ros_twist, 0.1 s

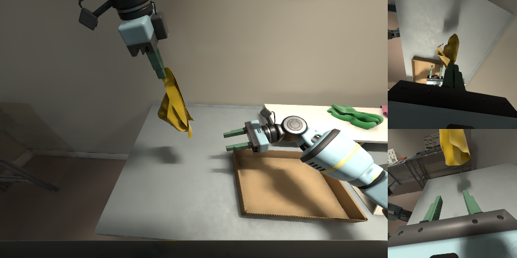R 483 -126 181, 1 95 -31, 100 -1 0, 50. L 512 83 424, 17 -17 -97, 98 1 17, 2. Base. Head 0 46. Camera 164 0 573, 70 0 -72, 0 -100 0

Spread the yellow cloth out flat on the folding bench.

right_twist: {linear: {x: 0.000, y: 0.000, z: 0.000}, angular: {x: 0.00, y: 0.00, z: 0.00}}
right_gripper: {position: 0.050}
left_twist: {linear: {x: 0.000, y: 0.000, z: 0.000}, angular: {x: 0.00, y: 0.00, z: 0.00}}
left_gripper: {position: 0.000}
cmd_vel: {linear: {x: 0.000, y: 0.000}, angular: {z: 0.00}}
head: {pan: 0.00, tilt: 0.00}
